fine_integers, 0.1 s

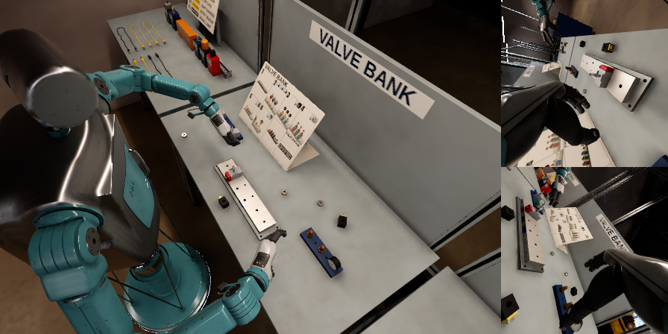R 480 -260 173, 50 19 -84, 45 78 44, 96, tips 15 -12 123, 21 106 124, 4 106 125. L 467 267 134, 50 9 -86, -19 98 0, 43, tips 15 -18 124, 24 -76 125, 6 -76 125. Base. Camera 328 -525 977, 16 59 -79, 97 -26 0
47954,-26025,17283,7916,25327,4706,9600,1508,-1204,12307,2121,10566,12424,405,10634,12532,46724,26705,13403,-2526,26021,630,4307,1470,-1786,12397,2400,-7603,12534,644,-7584,12486,0,0,0

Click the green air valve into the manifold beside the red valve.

47965,-26022,17252,7920,25329,4690,9600,1500,-1198,12309,2123,10560,12426,403,10630,12534,47250,32077,13019,-2732,25807,715,4454,1559,-1693,12396,2397,-7625,12534,645,-7592,12487,-1,-11,-1
